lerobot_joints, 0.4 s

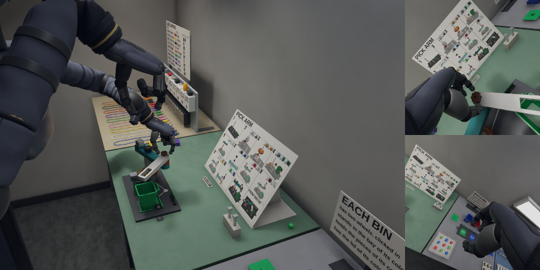R joints 94 69 -44 119 92 -103 37, 420 -300 557, 0 0 -100, 98 19 0, 23, tips 14 21 124, 15 74 125, 6 43 74, -10 40 66, -21 39 59. L joints 48 46 -69 124 28 -80 65, 475 133 192, 0 -1 -100, -99 12 0, 19, tips 15 -24 124, 15 -70 126, 6 -44 74, -10 -40 66, -21 -39 59. Torso joints 819. Base. Camera 426 -872 788, 17 87 -47, 98 -18 1
{"right_j1.pos": 93.5, "right_j2.pos": 69.3, "right_j3.pos": -43.9, "right_j4.pos": 119.0, "right_j5.pos": 92.2, "right_j6.pos": -103.5, "right_j7.pos": 37.2, "right_grip.pos": 24, "right_thumb_x.pos": 14.5, "right_thumb_y.pos": 20.7, "right_thumb_z.pos": 124.1, "right_index_x.pos": 14.8, "right_index_y.pos": 73.6, "right_index_z.pos": 125.1, "right_middle_x.pos": 6.4, "right_middle_y.pos": 43.3, "right_middle_z.pos": 74.0, "right_ring_x.pos": -9.8, "right_ring_y.pos": 39.9, "right_ring_z.pos": 65.7, "right_little_x.pos": -21.1, "right_little_y.pos": 38.7, "right_little_z.pos": 59.3, "left_j1.pos": 48.3, "left_j2.pos": 45.8, "left_j3.pos": -69.0, "left_j4.pos": 123.9, "left_j5.pos": 27.8, "left_j6.pos": -79.8, "left_j7.pos": 65.5, "left_grip.pos": 19, "left_thumb_x.pos": 14.8, "left_thumb_y.pos": -23.5, "left_thumb_z.pos": 124.1, "left_index_x.pos": 15.2, "left_index_y.pos": -70.5, "left_index_z.pos": 125.8, "left_middle_x.pos": 6.5, "left_middle_y.pos": -43.6, "left_middle_z.pos": 74.2, "left_ring_x.pos": -9.7, "left_ring_y.pos": -40.0, "left_ring_z.pos": 66.0, "left_little_x.pos": -21.1, "left_little_y.pos": -39.0, "left_little_z.pos": 59.2, "t1.pos": 818.6, "forward.pos": 0.0, "left.pos": 0.0, "turn_left.pos": 0.0}

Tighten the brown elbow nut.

{"right_j1.pos": 93.6, "right_j2.pos": 69.2, "right_j3.pos": -43.9, "right_j4.pos": 119.1, "right_j5.pos": 92.2, "right_j6.pos": -103.5, "right_j7.pos": 37.3, "right_grip.pos": 24, "right_thumb_x.pos": 14.6, "right_thumb_y.pos": 20.6, "right_thumb_z.pos": 124.2, "right_index_x.pos": 14.8, "right_index_y.pos": 73.3, "right_index_z.pos": 125.1, "right_middle_x.pos": 6.3, "right_middle_y.pos": 43.7, "right_middle_z.pos": 73.4, "right_ring_x.pos": -9.9, "right_ring_y.pos": 40.0, "right_ring_z.pos": 65.7, "right_little_x.pos": -20.8, "right_little_y.pos": 38.6, "right_little_z.pos": 59.2, "left_j1.pos": 48.3, "left_j2.pos": 45.8, "left_j3.pos": -69.0, "left_j4.pos": 123.8, "left_j5.pos": 27.8, "left_j6.pos": -79.8, "left_j7.pos": 65.4, "left_grip.pos": 11, "left_thumb_x.pos": 14.8, "left_thumb_y.pos": -27.5, "left_thumb_z.pos": 124.1, "left_index_x.pos": 15.3, "left_index_y.pos": -63.5, "left_index_z.pos": 125.7, "left_middle_x.pos": 6.4, "left_middle_y.pos": -43.7, "left_middle_z.pos": 74.5, "left_ring_x.pos": -9.6, "left_ring_y.pos": -40.2, "left_ring_z.pos": 65.3, "left_little_x.pos": -20.9, "left_little_y.pos": -38.9, "left_little_z.pos": 59.1, "t1.pos": 818.6, "forward.pos": 0.2, "left.pos": 0.0, "turn_left.pos": 0.0}
